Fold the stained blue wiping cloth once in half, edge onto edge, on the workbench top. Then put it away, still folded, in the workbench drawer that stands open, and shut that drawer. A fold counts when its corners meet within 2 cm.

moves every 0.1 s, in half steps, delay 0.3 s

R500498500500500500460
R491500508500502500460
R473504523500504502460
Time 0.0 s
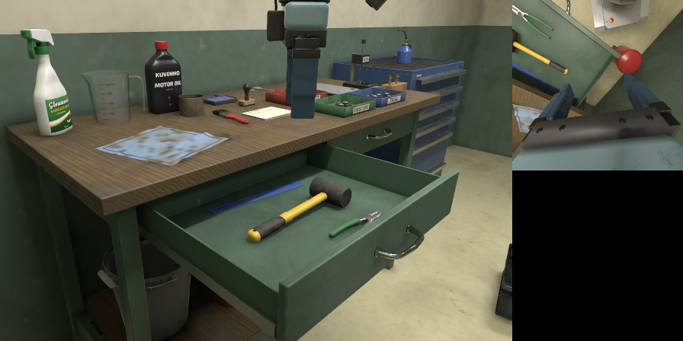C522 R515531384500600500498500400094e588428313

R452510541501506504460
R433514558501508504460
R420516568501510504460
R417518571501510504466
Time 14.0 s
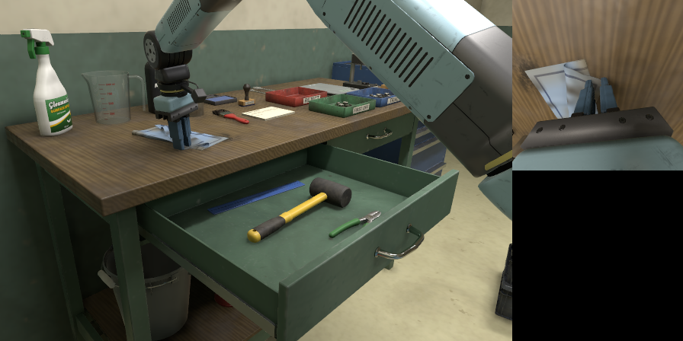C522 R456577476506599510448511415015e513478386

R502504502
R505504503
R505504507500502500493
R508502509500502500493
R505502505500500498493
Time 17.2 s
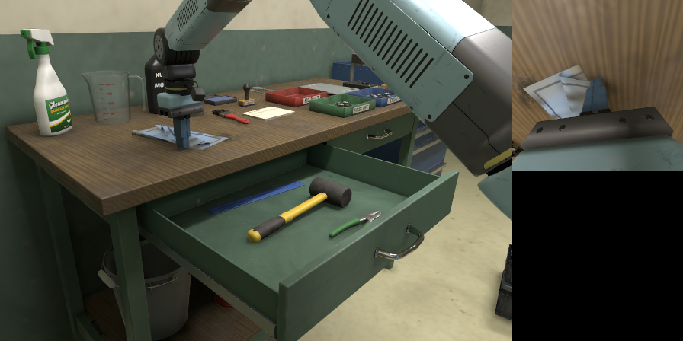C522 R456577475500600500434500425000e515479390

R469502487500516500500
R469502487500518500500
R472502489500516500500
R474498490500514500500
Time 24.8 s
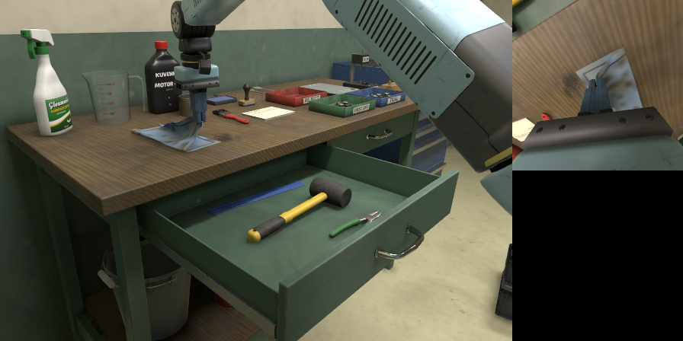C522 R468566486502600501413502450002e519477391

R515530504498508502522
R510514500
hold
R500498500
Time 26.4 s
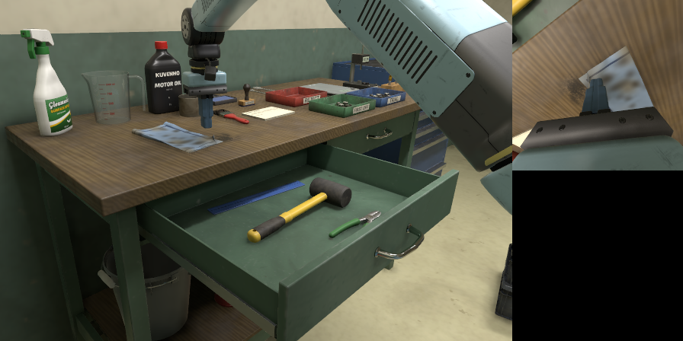C522 R470566485500600500410500456000e520476391

hold
R504512501500492500500
R507526503500486500500
R509536507500486500500
R514532510500490502500
R516526513500494500500
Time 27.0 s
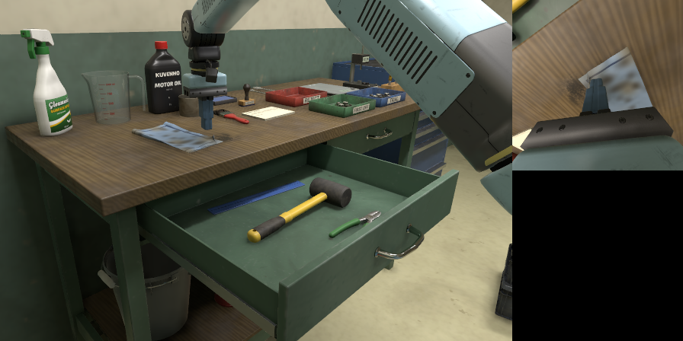C522 R470569486500600500412500452000e520477392

R519518515
R516516513
R516510513
hold
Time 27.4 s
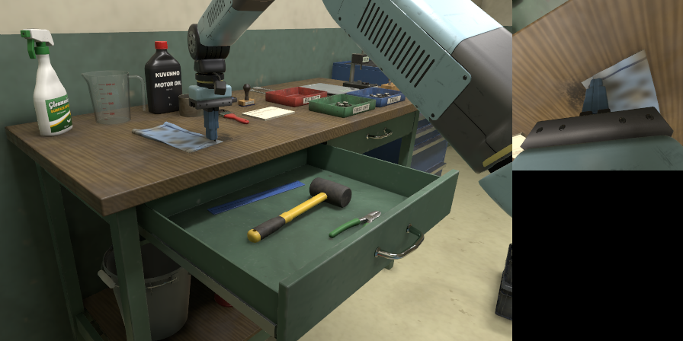C522 R473576488500600500415500447000e521480395

R505498503
R502480500
R500460500500496500540
R493448497500478502540
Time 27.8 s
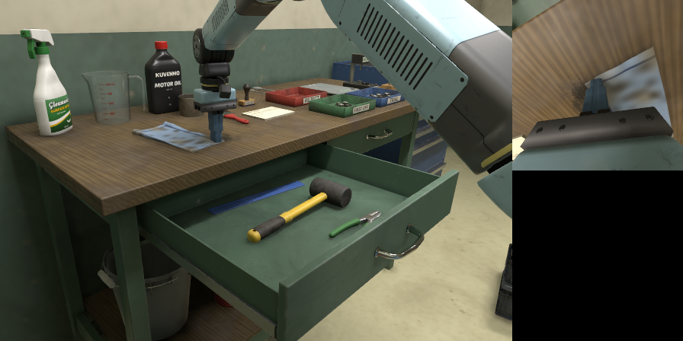C522 R475577490500600500415500447000e522480396

R487452496500460500540
R483462495500444500540
R481472493500432500540
R481476495500428500532
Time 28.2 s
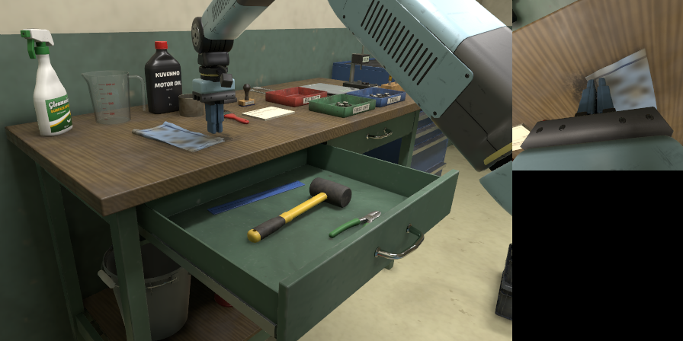C522 R474570490500600500421500438012e523478396

R479476495500428500500
R479478493500428500500
R479478493500428500500
R479478495500428500500
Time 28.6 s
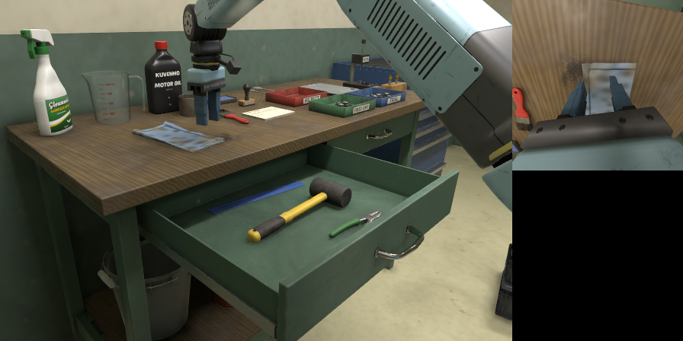C522 R470564489500600500460500408048e525477396

R479478495500428500500
R479476493500428502500
R479476493500428502500
R481478493500430500500
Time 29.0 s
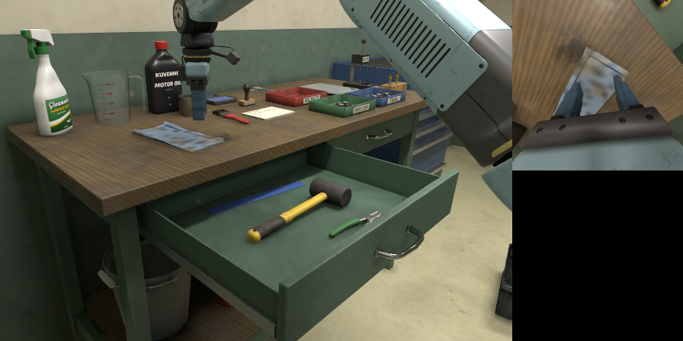C522 R465560487500600500512500401058e527478398

R481480495500436500500
R485484496500450500500
R491488497500466500500
R496492499500482500500
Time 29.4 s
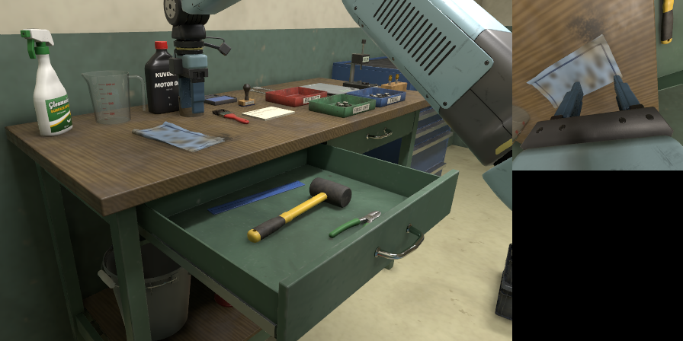C522 R460556486500600500560500420058e528478399

hold
hold
hold
R504512499500500500500
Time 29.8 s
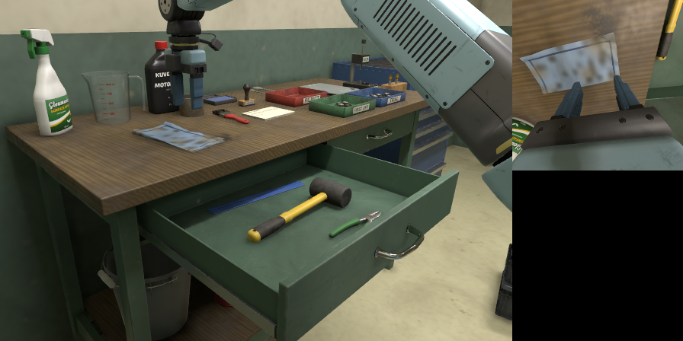C522 R459554486500600500576500435058e528480400

R510536500500498500500
R519562503500494500500
R523582504500492502500
R519584505
R511570502
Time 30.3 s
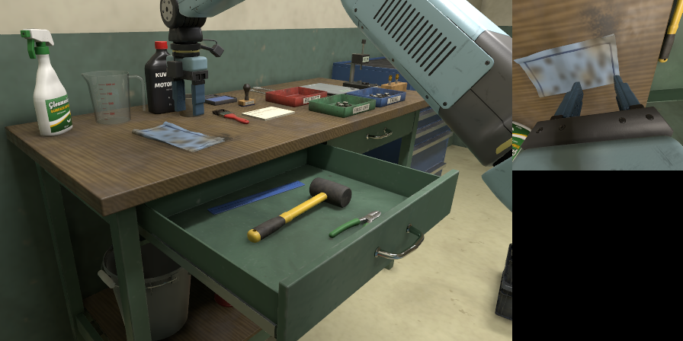C522 R460559486500600500576500436058e528480401

R504546499
R502526500
R502512500
R502510500
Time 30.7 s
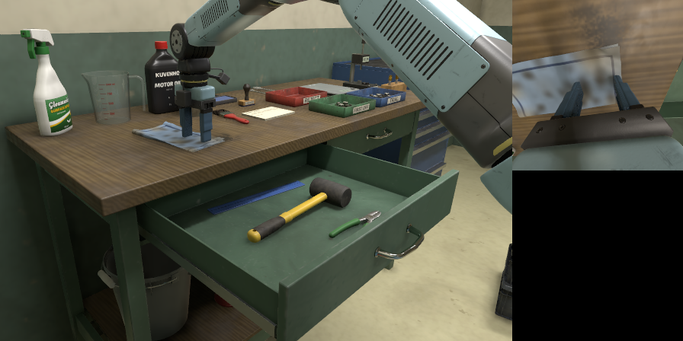C522 R463576486499600500578500438058e530482404

hold
R502508500
R502506500
hold
R498506502
R493506507
R489506510502498500490
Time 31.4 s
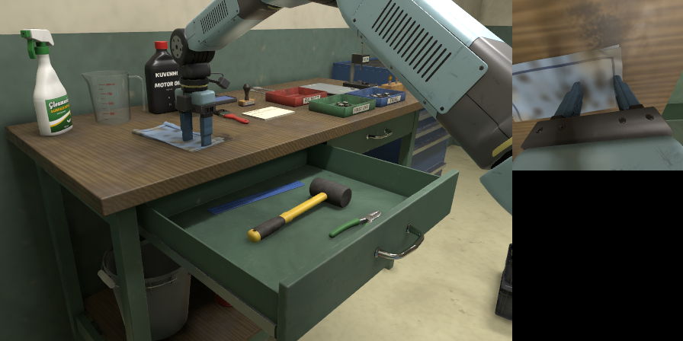C522 R463577486500600500578500438057e529483404

R486506511502498500490
R486506511500500502490
R486506511
R486506511
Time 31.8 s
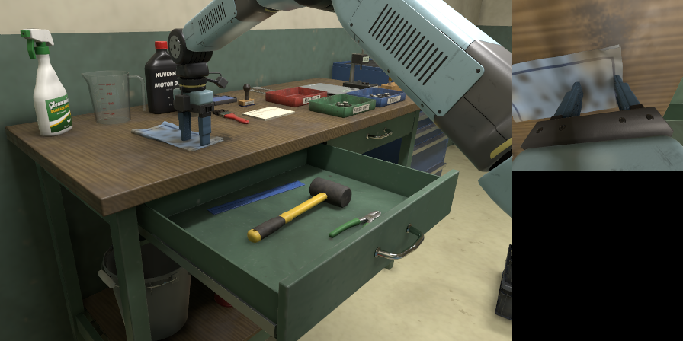C522 R461577488501600500579500438058e528486405

R484506511
R488506510
R495506505502500502490
R498506502502500502490
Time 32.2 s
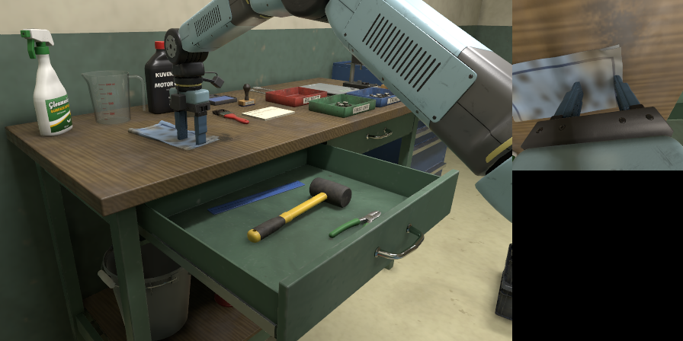C522 R459577490500600500579500438053e526489406

R500506500500500502490
R500506500500500500490
R500506500500500500490
R498506500502500502490
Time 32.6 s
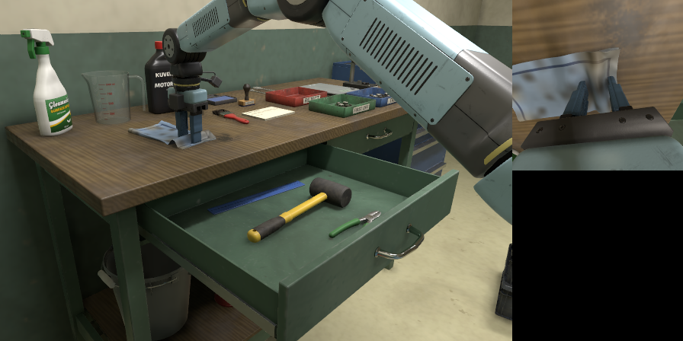C522 R458577491500600500579500438034e525490407

R500506502502500502490
R500506500500500500491
R500506500500500500495
R500506500500500502495
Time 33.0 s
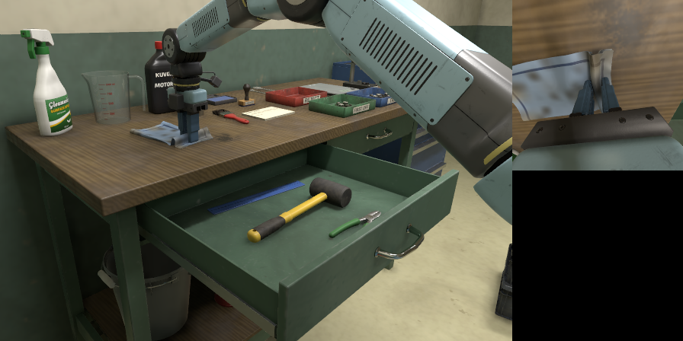C522 R458577491500600500579500438011e525490407

hold
hold
hold
hold
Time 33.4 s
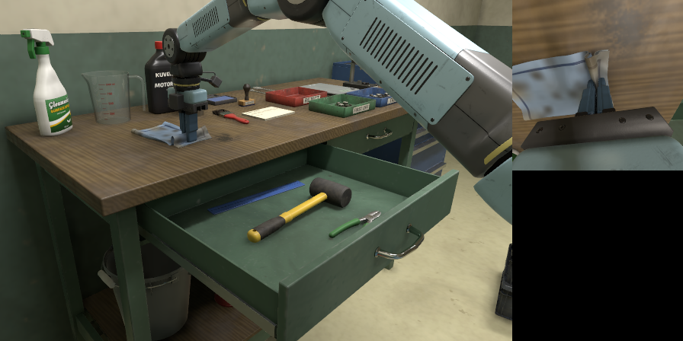C522 R458577491500600500578500438007e525490407

R500494500
R499480496
R497460492500502500500
R494428487
R493402485500504500500
R494386479500506500500
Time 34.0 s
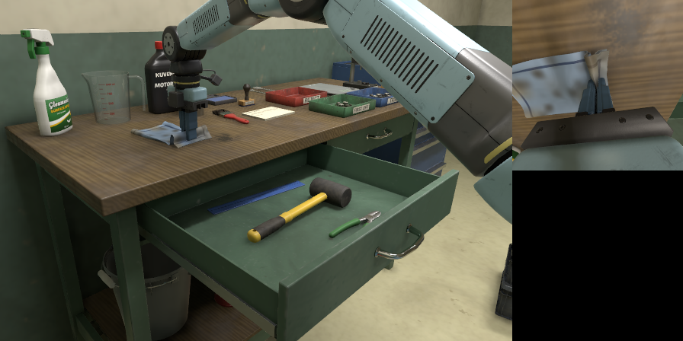C522 R458575490499600500578500438007e526489406

R494388475500506500500
R497392460500504500500
R503402445500504500500
R509416423500504500500
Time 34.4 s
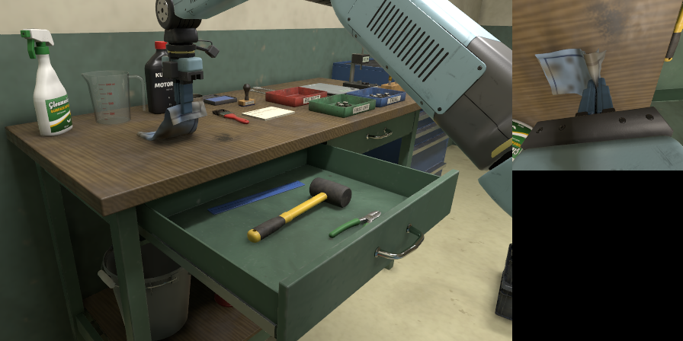C522 R456555486500600500576501435007e526483402

R516428412500506500500
R520442403498506500500
R526454398498506498500
R531474395
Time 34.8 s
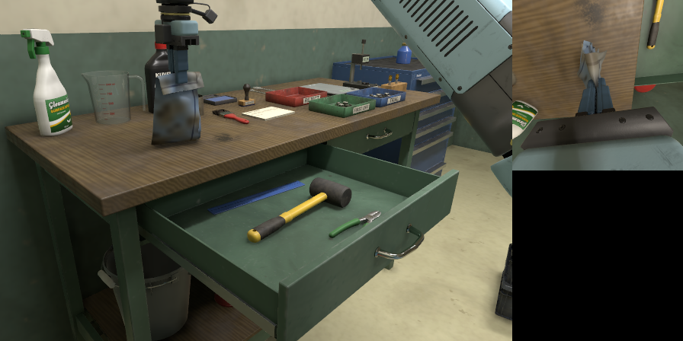C522 R457534471499600501574501432007e532465388

R537494394500504500500
R542516400500506500500
R543534406
R533562430498504500500
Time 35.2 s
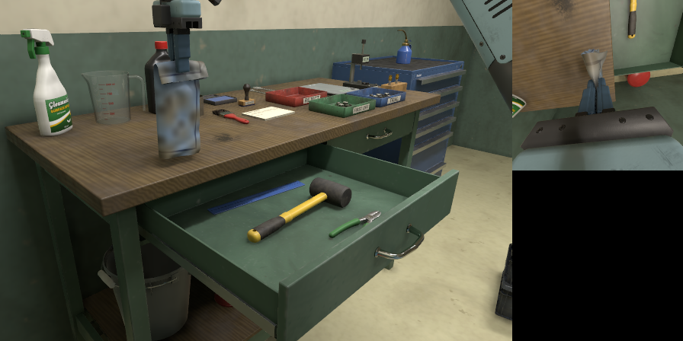C522 R463529449500600500571501430007e541449372

R521586454
R509604478
R501608494
R500612502
